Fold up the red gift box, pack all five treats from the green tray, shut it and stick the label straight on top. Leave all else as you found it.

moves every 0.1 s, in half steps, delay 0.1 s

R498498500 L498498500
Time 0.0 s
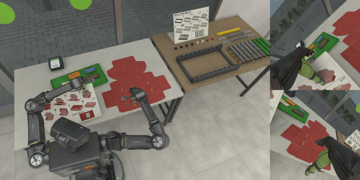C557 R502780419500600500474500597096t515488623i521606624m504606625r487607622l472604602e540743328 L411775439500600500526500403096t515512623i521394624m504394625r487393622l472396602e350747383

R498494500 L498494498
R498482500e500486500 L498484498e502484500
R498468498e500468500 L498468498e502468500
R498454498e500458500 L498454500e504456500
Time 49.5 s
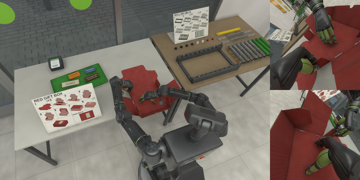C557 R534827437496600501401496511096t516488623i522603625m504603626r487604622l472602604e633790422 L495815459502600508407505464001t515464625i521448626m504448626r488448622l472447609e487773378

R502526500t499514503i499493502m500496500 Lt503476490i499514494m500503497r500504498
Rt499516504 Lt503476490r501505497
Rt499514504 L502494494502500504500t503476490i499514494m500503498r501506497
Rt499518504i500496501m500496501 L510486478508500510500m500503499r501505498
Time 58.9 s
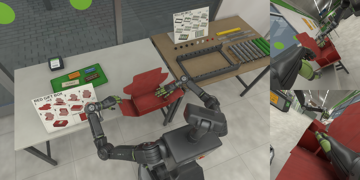C557 R572827451464590475415457469030t555604575i527643597m504654602r483642602l460623585e654794416 L472793409546584528429554455057t515490625i521417625m504417625r487416622l473415609e462791325

Rt503499500r499503496l500498502 L506622500510504484500t500502500i500497500m500497500r500498500l500497500
Rt502499501r500499500l500498502 L538560514508506488500
Rr499503496 L556488524504508494500t500502500r500498500
R504508496r499502497 L542466518
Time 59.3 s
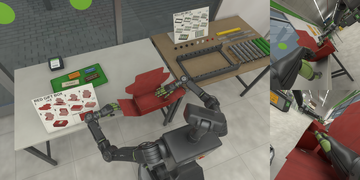C557 R572827451464590475415457469030t558603574i527643597m504654602r483641603l460621587e654794416 L474811409558574533436567463061t515491625i521415625m504415625r487415622l473412609e469801326

Rr499505493
Rt499499502r499505493
Rt498499502r500504494
Rr500503496
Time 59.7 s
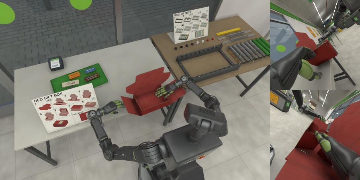C557 R572827451464590475415457469030t557604574i527643597m504654602r482642601l460621587e654794416 L477809411559574532435567463062t515492625i521414625m504414625r487414622l473412609e469801327

Rr500500499l500500501 L502498500
Rt501499502l500501500 L504496500
Rt502499502r500500499l500501499 L506496500
Rt500499501r500504495l500500499
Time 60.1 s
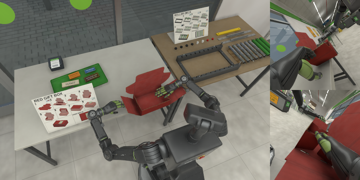C557 R572827451464590475415457469030t557603575i527643597m504654602r483641603l460623585e654794416 L478808411559574532435567463062t515492625i521414625m504414625r487414622l473412609e469801327

Rt498500501
Rt498500501
Rl499500499
Rt498500501 L514496502502500498500t500506500i500494500m500494500r500494500l500495499
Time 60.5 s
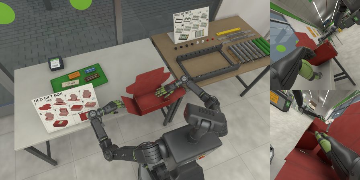C557 R572827451464590475415457469030t556603575i527643597m504654602r483642602l461623586e654794416 L478808411559574532435567463062t515492625i521414625m504414625r487414622l473412609e469801327

L540492508504502494500
Rt498501501l499500498 L560490516506504488500t500510500i500491500m500491500r500490500l500492497e518518504
Rt499500500 L564486524510506482500t500509500i500492500m500492500r500491500l500494497
Rt498501500l499500498 L566482530510508482500t500504500i500497500m500496500r500497500l500497499
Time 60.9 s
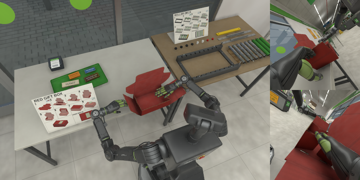C557 R572827451463590476415457468030t555603575i527643597m504654602r483642602l460622586e655794416 L485807413562571533438571466075t515498625i521408626m504408625r487407622l473406607e471803327

Rl499500498 L570482538506510488500
Rl499501497 L574486542502510494500t500496500i500504500m500505500r500504500l499503501
Rt497500502l500502495 L576492538500508502500i500504500r500504500
Rl500503494 L578496534498504508500t500497500i500504500r500504500l500502501
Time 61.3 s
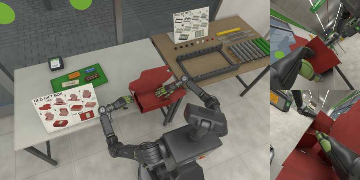C557 R572827451463590475415457469029t558604572i527643597m504654602r483642602l459622587e655793416 L499804420571562532444578473080t515502625i521405626m504407625r487404622l473404607e477807334

Rt494500504l500503494 L578502532494502514500t500499500i500501500m500499500l500501500
Rt497499503l500499499 L566510526490500524500t500490501i500503501m500503500
Rt497499503l500500501 L550522516482500542500t501480500i500508500m500505500
L530540508480500546500t501474499i500513500m500507500r500506500l500504501
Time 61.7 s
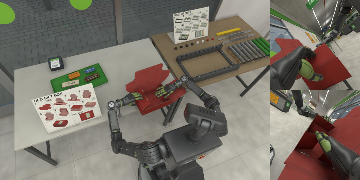C557 R572827451464590475415457469029t554605574i527643597m504654602r483642601l460624581e654794416 L516805427563573527433568470067t515494625i521411626m504413625r487408622l472408608e479806341

Rt497499503l500500501 L512556502488500528500t502466493i500518498m500512499
Rt499499502 L502558498492500520500t501477494i500515498m500513498r500511500l500510501
L502546498486500530500i500517497m500516498r500515500l500515501
L504532500480500542500t501497499i500513498m500512499r500514500l500514500
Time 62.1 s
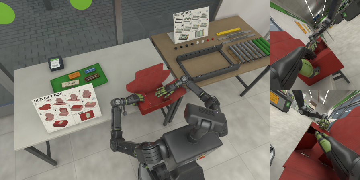C557 R572827451464590474415457469030t555604575i527643597m504654602r483642601l460624583e654793416 L516815427543588519419547464029t515466621i521421625m504422624r487418622l472416609e477804342

Rt498499502l500499501 L502526500478500544500t501503502i500506499m500506500
L498528498482500538500t501497500i500505500m500505501r500508500l500507500
Rt499499502l501499502 L492528496488500528500t500492499i500505500r500506500l500506500
Rt501499502l501499502 L488524496492500518500t500492498i500509499m500508499r500506500l500506500
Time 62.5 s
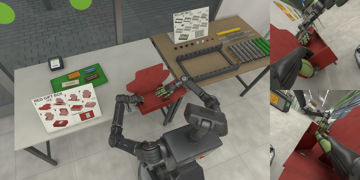C557 R573827451464590474415457469030t554604574i527643597m504654602r483642601l460623583e654793416 L516820427518598507410519460021t516466621i521430624m504430624r487430622l472428609e475799347

Rl501499502 L490512496496500508500t500493498i500510498m500509498r500506500l500505500
Rt499499501l500499502 L494502496t501493498i500510498m500508498r500505500l500505500
Rt496500502l500499502 L494498496t501493498i499509498m501507499r500505500l500504500
Rt495500502 L494498496t501492497i499508498m501507499r500505498l500503500
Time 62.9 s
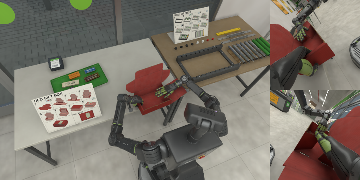C557 R572827451464590474415457469030t554604574i527643597m504654602r483642601l461623585e654793416 L514823427510599504409511460005t516458620i521438624m504438624r487437622l472436609e475798347

Rt498500502 L492498496t501490496i499510497m500508498r501505498l500503500
Rt498500502 L492498496500500498500t501487495i500510497m500508498l501501500
Rt497500502l499500500 L492496498504500492500t501486494i500511497l501501500e492498490
Rt498500501 L494496498506498488500t502484493i500512496m501509497r500503499l501502500
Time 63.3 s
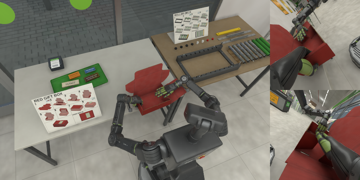C557 R572827451464590475415457469028t551605575i527643597m504654602r483642601l461622586e654793416 L513823426510599504409511460004t516458620i520439624m504439625r488439622l472438609e475798347

Rl499501499 L494496496506498488500t502482492i500513496m500510497l500502500
L496496498502500496500t502481491m500510496
Rl500499500 L502498500494500512500t502479490i499514495m500511496l500503499
Rl501498502 L506500502488498528500t502478489i499515494
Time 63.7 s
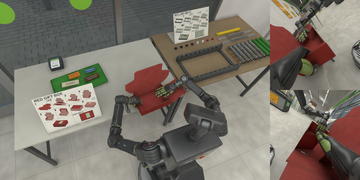C557 R572827451464590475415457469028t549606575i527643597m504654602r483642601l460623585e654793416 L513823426516598506410517461003t516458621i522440625m503440625r487439622l472438610e474799345

Rl501500500 L506502502486498534500t503476488i499516494m501512495
Rl500502498 L506504502486500534500t503475487l500501500
L506506500484500534500t503473486i499516494m501512495l500501500
Rt501499501 L502508500490498524500t503471485
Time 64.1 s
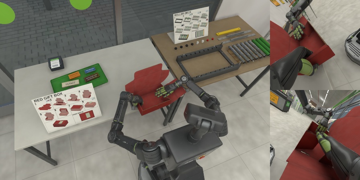C557 R572827451464590475415457469028t549606574i527643597m504654602r483642601l460623586e654793416 L513823426494600497408494460003t516459621i522441624m504441625r488440621l472440609e474794352

L498508498500498502500t504470483i498516494l500501500
L494508494506500482500
L492510494510500474500
L494510496508500480500
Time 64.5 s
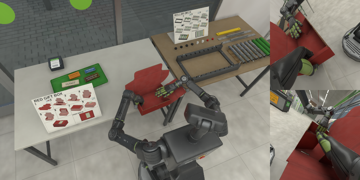C557 R572827451464590475415457469028t549606574i527643597m504654602r483642601l460624584e654793416 L514823426493600497409492460003t516460622i520441624m503441625r488441621l472441609e474794352

L496510498504500490500m501512495r500501500l500501500
Rt500499501
hold
hold
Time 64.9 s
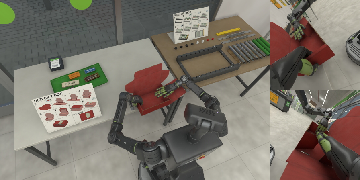C557 R572827451464590475415457469028t548606574i527643597m504654602r483642601l460624584e654793416 L513823426500600500408500460003t516459621i520441624m503441625r487440621l472441609e474795350

R502472498l500499500e510484508 L498510498500498500500
R502432498500500496500
R502400494510498492500t503500500l500499500
R506394486520496484500t504500499
